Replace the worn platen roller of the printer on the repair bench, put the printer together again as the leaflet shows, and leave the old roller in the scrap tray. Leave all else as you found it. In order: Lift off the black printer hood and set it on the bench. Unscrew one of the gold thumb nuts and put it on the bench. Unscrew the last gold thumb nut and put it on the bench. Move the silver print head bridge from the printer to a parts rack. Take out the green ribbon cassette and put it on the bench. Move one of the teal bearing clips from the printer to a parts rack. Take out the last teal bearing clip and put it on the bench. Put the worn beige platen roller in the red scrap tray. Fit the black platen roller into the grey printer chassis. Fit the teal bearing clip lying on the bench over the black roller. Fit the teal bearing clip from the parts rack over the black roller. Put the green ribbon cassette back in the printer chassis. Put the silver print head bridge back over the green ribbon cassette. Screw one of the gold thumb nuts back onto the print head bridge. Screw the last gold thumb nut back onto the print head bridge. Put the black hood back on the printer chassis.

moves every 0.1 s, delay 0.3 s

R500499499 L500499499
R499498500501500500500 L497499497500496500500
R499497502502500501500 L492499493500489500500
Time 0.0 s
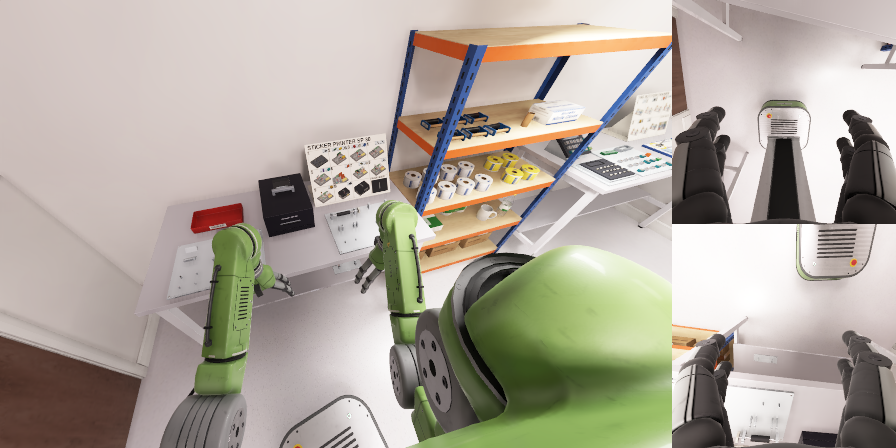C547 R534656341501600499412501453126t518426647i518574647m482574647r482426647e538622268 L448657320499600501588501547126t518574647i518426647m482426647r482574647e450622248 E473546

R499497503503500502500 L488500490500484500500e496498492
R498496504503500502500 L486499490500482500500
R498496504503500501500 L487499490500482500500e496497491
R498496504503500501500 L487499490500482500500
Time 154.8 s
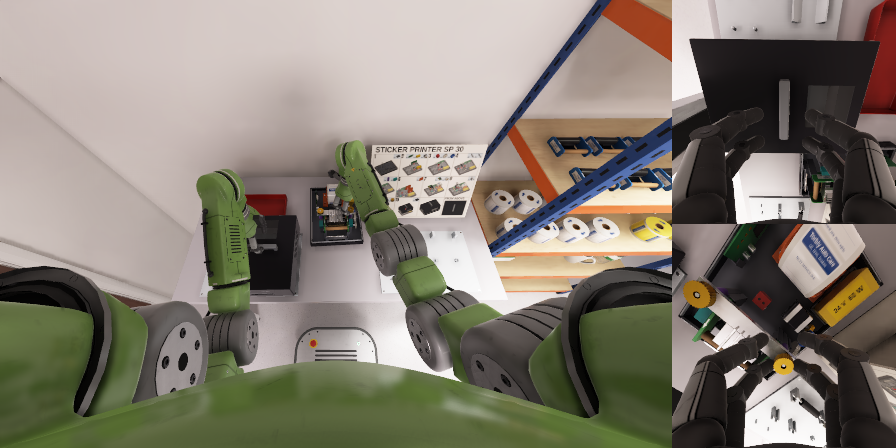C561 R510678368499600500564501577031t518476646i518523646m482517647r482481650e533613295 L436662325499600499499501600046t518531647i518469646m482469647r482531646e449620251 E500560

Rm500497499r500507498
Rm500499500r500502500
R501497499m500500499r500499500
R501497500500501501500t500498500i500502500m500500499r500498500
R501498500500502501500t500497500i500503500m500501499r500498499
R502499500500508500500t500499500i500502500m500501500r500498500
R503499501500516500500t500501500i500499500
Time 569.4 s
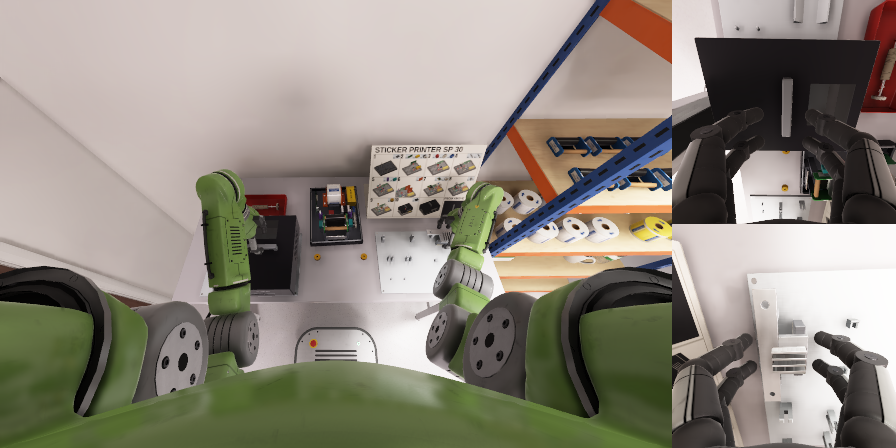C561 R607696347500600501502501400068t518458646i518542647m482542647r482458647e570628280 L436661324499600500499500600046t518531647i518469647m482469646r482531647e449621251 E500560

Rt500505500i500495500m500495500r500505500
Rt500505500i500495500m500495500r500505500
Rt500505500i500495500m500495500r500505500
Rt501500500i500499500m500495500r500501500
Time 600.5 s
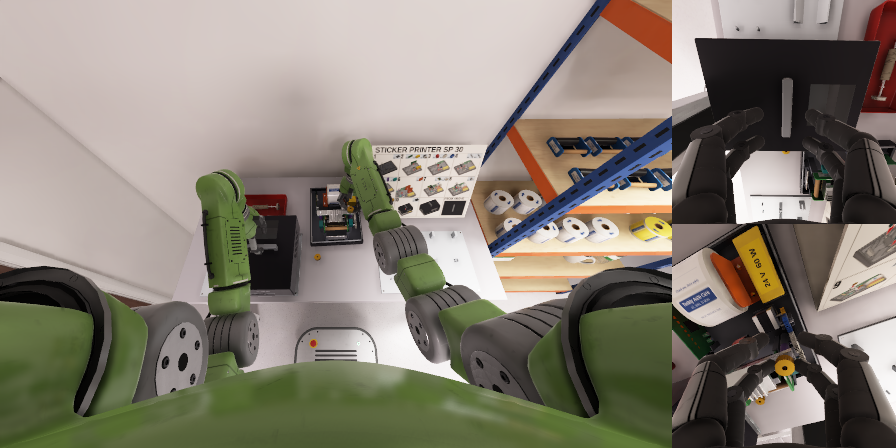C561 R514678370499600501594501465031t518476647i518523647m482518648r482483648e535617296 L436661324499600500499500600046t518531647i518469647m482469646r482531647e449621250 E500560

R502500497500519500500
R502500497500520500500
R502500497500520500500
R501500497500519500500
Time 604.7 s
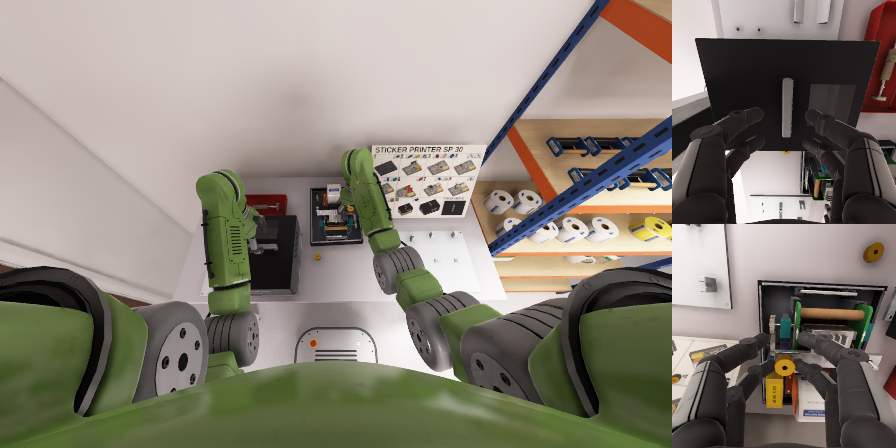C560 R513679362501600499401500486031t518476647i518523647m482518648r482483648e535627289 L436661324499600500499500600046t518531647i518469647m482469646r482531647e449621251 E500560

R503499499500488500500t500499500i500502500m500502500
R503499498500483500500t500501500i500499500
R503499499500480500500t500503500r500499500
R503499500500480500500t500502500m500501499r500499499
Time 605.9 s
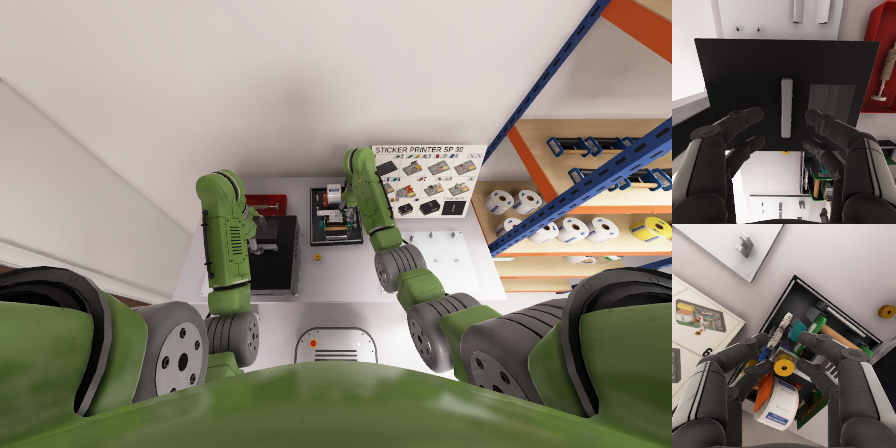C561 R515679363501600499424501435032t518476647i518524647m482523648r482479648e536626289 L436661324499600500499500600046t518531647i518469647m482469646r482531647e449621250 E500560

R502499502500481500500
R502499502500481500500r500501500
R502499502500480501500
R501499502500480501500
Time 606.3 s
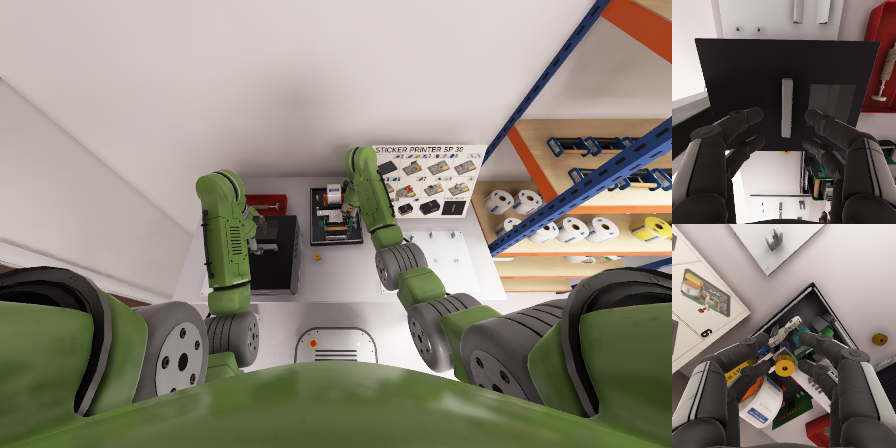C561 R516679364501600499446500416032t518476647i518524647m482524647r482476647e536625290 L436661324499600500499500600046t518531647i518469647m482469646r482531647e449621250 E500560

R501500501501481500500
R501499502501481500500
R501499502500480500500
R500498502500480500500
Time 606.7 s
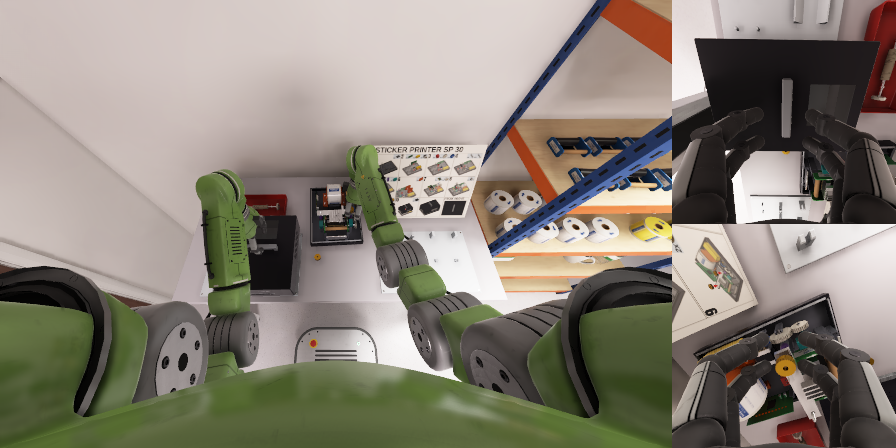C561 R517679365501600499472500404032t518476647i518524647m482524647r482476647e537624291 L436661324499600500499500600046t518531647i518469647m482469646r482531647e449621250 E500560

R500499502500481500500
R500499502500481500500
R500500502500480500500
R500500502501480500500
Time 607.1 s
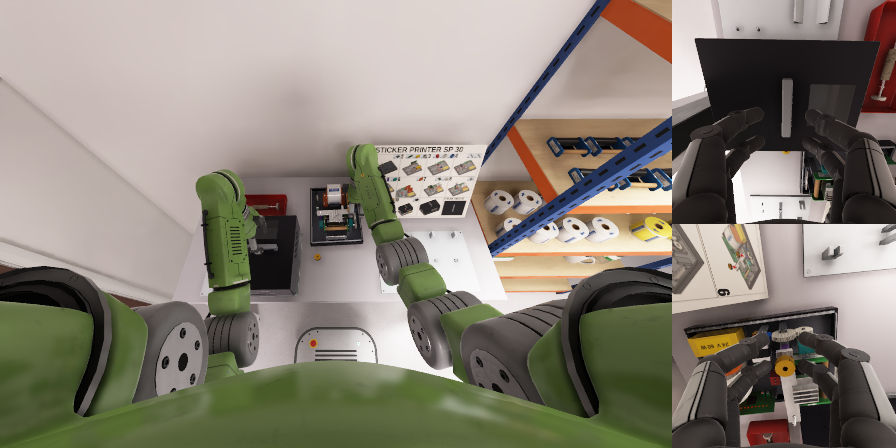C561 R517679366501600500499500400032t518476647i518524647m482524647r482476647e536622292 L436661324499600500499500600046t518531647i518469647m482469646r482531647e449621250 E500560

R500500501501481501500
R500500501500481501500
R499499502500480500500
R499498502500480500500
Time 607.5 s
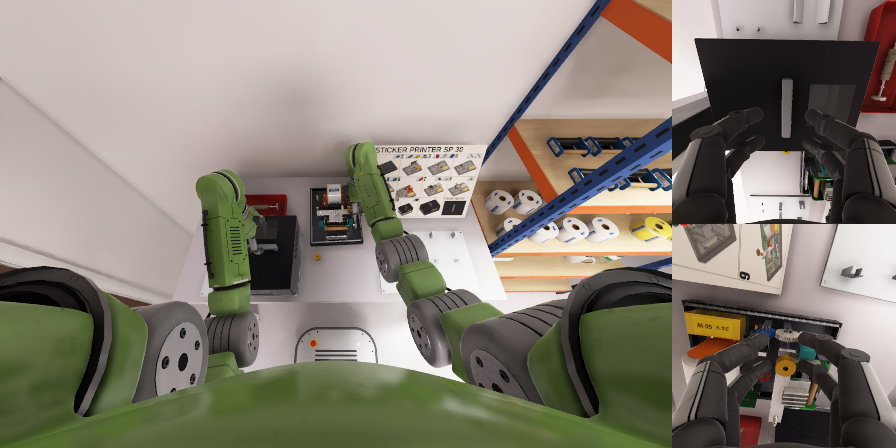C561 R517679368501600500527500404032t518476647i518524647m482524647r482476647e536621293 L436661324499600500499500600046t518531647i518469647m482469646r482531647e449621250 E500560

R499499502500480500500
R499499502500481500500
R498500501500481500500
R498499501501480500500
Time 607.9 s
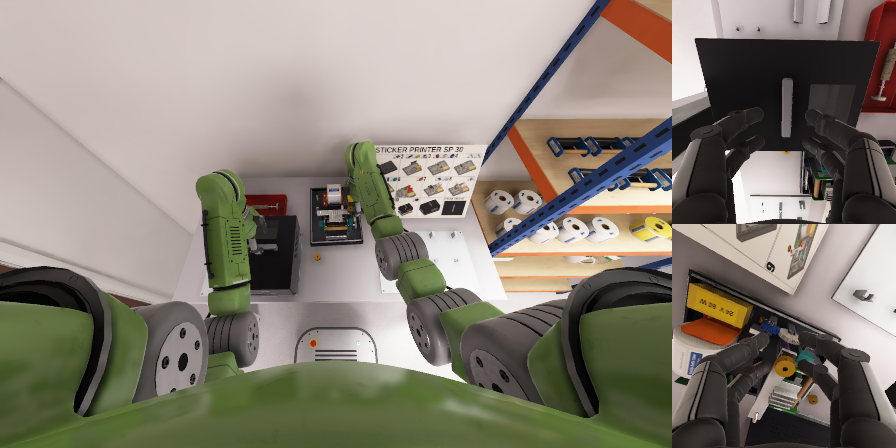C561 R516679369500600500553500415032t518476647i518524647m482524647r482476647e536620294 L436661324499600500499500600046t518531647i518469647m482469646r482531647e449621250 E500560

R498499500501480500500
R499499500500481501500
R498500500500481501500
R498499501500480500500
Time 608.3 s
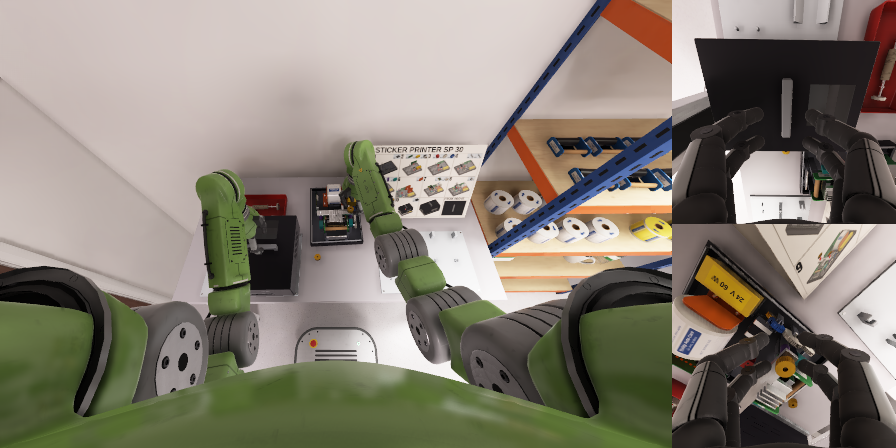C561 R515679370500600501575500433032t518476647i518524647m482524647r482476647e535618295 L436661324499600500499500600046t518531647i518469647m482469646r482531647e449621250 E500560

R497499500500480500500
R497498501500480500500
R498499500500481500500
R498499499501481500500
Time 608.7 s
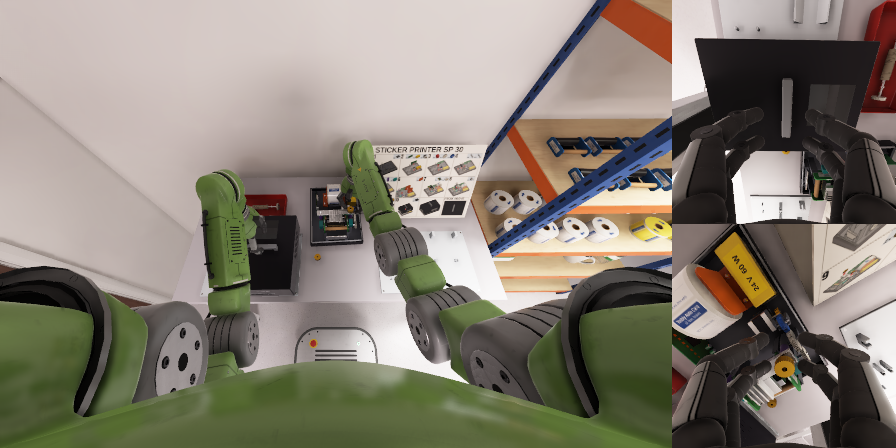C561 R514679370500600500590500457032t518476647i518524647m482524647r482476647e535617296 L436661324499600500499500600046t518531647i518469647m482469646r482531647e449621250 E500560

R498499498501480501500
R497499499500480501500
R498499499500481500500
R498500499500481500500
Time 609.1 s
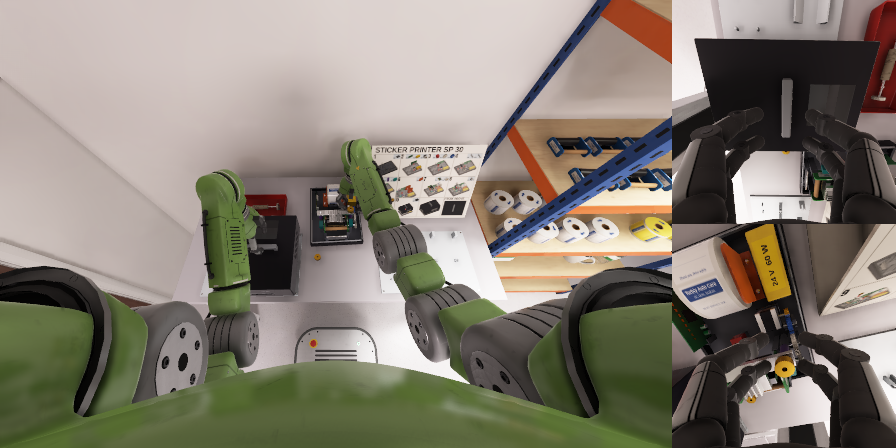C561 R513679370500600500599500484032t518476647i518524647m482524647r482476647e534616296 L436661324499600500499500600046t518531647i518469647m482469646r482531647e449621250 E500560

R498499498500480500500
R497499498500480500500
R497499498500480500500
R497499498500481500500
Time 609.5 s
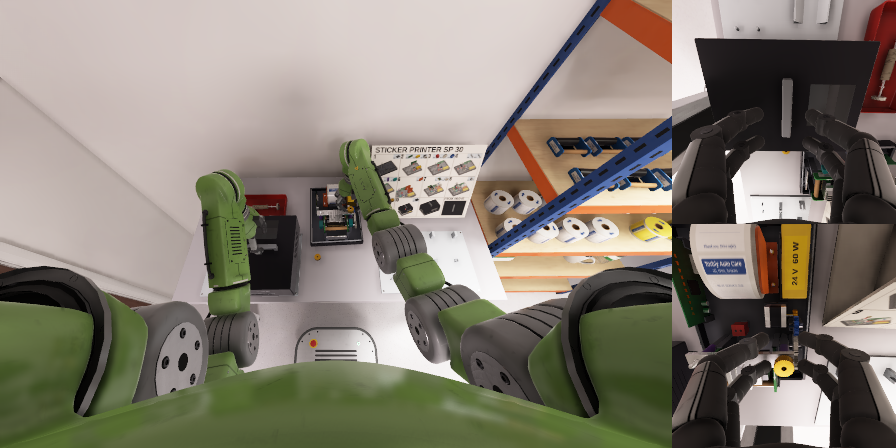C561 R512679370499600500599501512032t518476647i518524647m482524647r482476647e534615297 L436661324499600500499500600046t518531647i518469647m482469646r482531647e449621250 E500560

R498499498500481500500
R498500497500480500500
R498500497500480501500
R498499497500481501500
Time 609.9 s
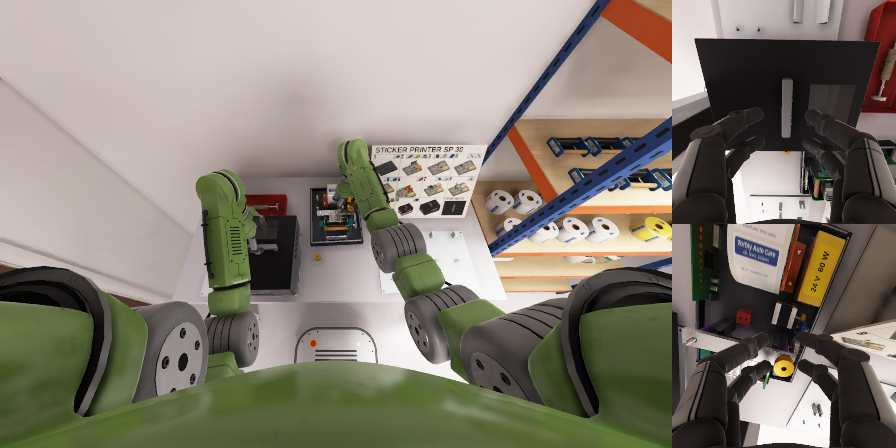C561 R511679370499600500592501539032t518476647i518524647m482524647r482476647e533614297 L436661324499600500499500600046t518531647i518469647m482469646r482531647e449621250 E500560

R498499497500481500500
R498499497500484500500
hold
hold
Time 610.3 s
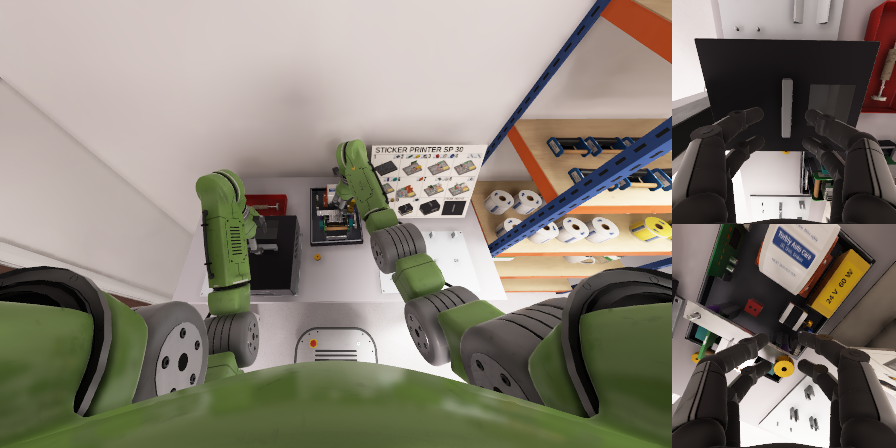C561 R510679370499600499577501563032t518476647i518524647m482524647r482476647e533614296 L436661324499600500499500600046t518531647i518469647m482469646r482531647e449621250 E500560

hold
R502500499501500500500
R503500498
hold
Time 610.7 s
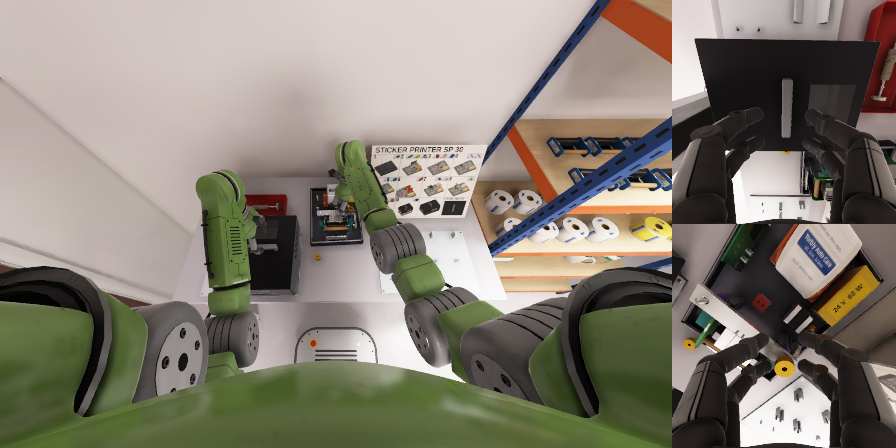C561 R509679369499600499567501574032t518476647i518524647m482524647r482476647e532614296 L436661324499600500499500600046t518531647i518469647m482469646r482531647e449621250 E500560

hold
hold
hold
R500500500
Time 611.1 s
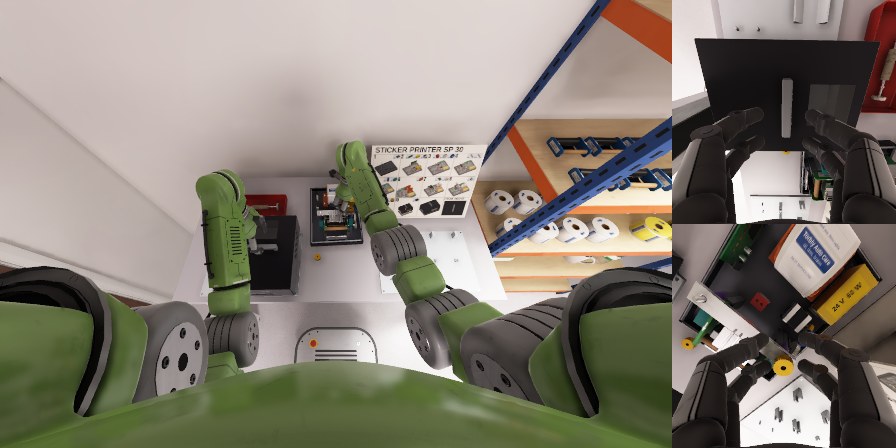C561 R510679369499600500567501574032t518476647i518524647m482524647r482476647e533614295 L436661324499600500499500600046t518531647i518469647m482469646r482531647e449621250 E500560

hold
R500499499
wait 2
Rm500492500r500508500
Rr500507501
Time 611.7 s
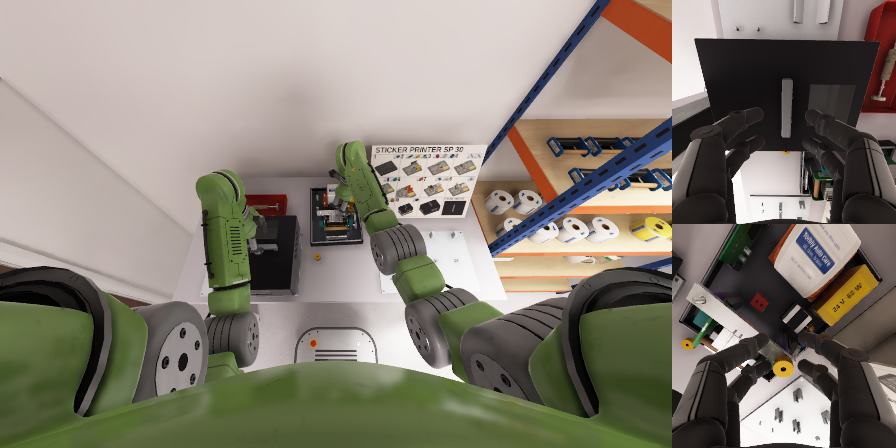C561 R510679369499600500567501574032t518476647i518524647m482524647r482476647e533614295 L436661324499600500499500600046t518531647i518469647m482469646r482531647e449621250 E500560

Rm500492500r500508500
Rm500493500r500508500
Rm500492499r500509499
Rm500491498r500509498
Rm500489497
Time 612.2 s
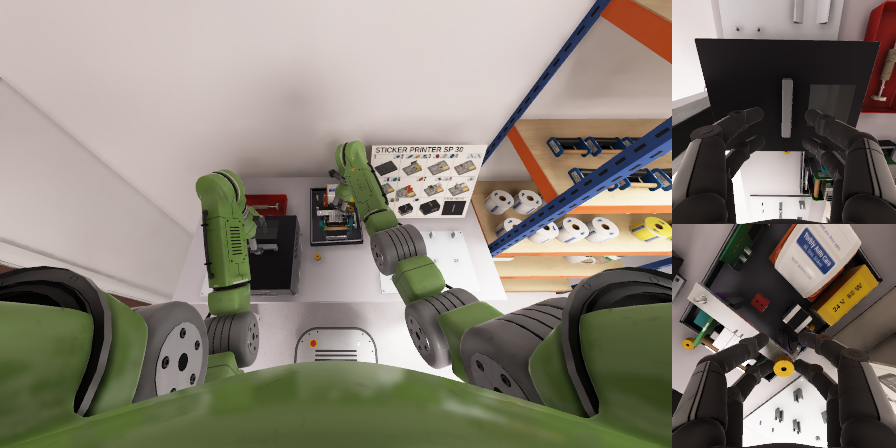C561 R510679369499600500567501574032t518476647i518524647m482518648r482481648e533614296 L436661324499600500499500600046t518531647i518469647m482469646r482531647e449621250 E500560

Rm500488496
Rm500487495
Rm500487495
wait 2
R501500499500504500500
R502500500500512500500
R502500501501518500500
R502500501501520500500
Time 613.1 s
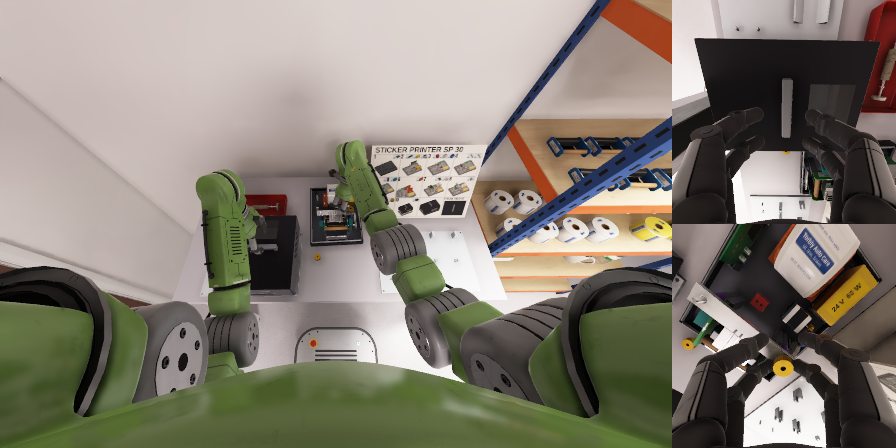C561 R510679369499600500568501574032t518476647i518524647m482516648r482481649e533614296 L436661324499600500499500600046t518531647i518469647m482469646r482531647e449621250 E500560

R503500500500520500500
R503500500500520500500
R503500500500520500500
R503500500500520500500
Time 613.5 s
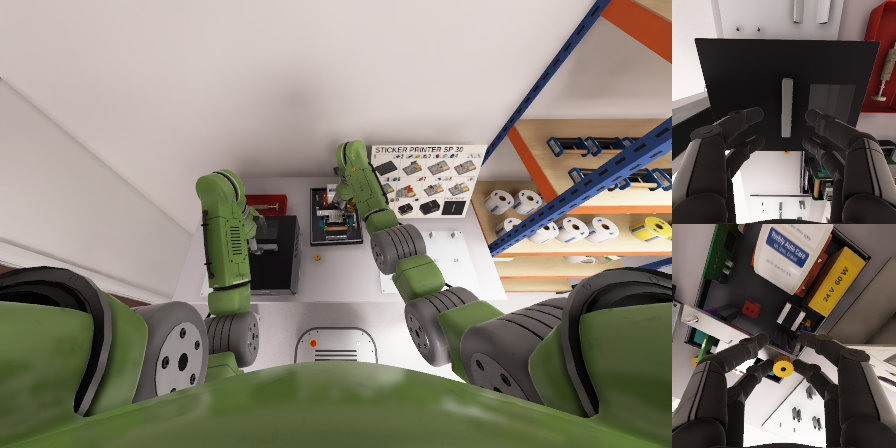C561 R510679370499600501584500555032t518476647i518524647m482516647r482481649e533614296 L436661324499600500499500600046t518531647i518469647m482469646r482531647e449621250 E500560

R503499500501520500500
R503499499501520500500
R503500499500519500500
R503500499500519500500
